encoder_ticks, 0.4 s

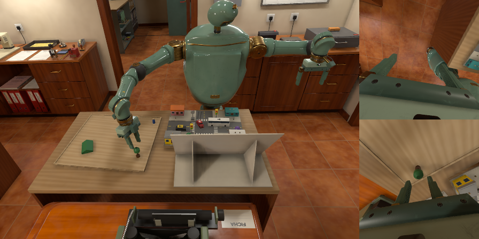R joints 94 43 -88 43 -113 100 -95, 621 -429 98, 7 16 -98, -90 44 1, 42. L joints -9 87 42 117 160 -149 88, 340 458 243, 0 0 -100, 0 -100 0, 110. Torso joints 310. Base. Camera 1379 -169 812, -79 -4 -61, -2 100 -4
3113,2540,1049,2541,764,3182,966,42,1946,3036,2522,3384,3866,355,3055,110,310,0,0,2048

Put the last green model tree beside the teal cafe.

3105,2536,1051,2538,765,3173,969,42,1946,3036,2521,3384,3865,356,3054,110,310,0,0,2048
